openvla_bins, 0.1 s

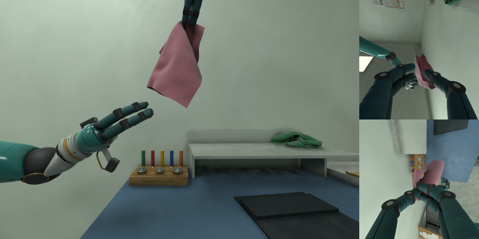R 26 -265 316, -21 91 36, 3 37 -93, 0, tips 0 -6 146, 12 6 147, -12 5 148. L -81 -17 279, 87 -48 12, -11 5 99, 17, tips 0 18 145, 12 -16 146, -12 -17 146. Base. Head 0 0. Camera 1106, 0 -100 0

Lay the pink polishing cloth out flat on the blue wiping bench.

128 126 128 128 128 128 0 128 128 128 128 128 128 128 128 128 134 128 127 129 128 116 34 128 128 128 128 128 128 128 128 128 128 128 128 128 128
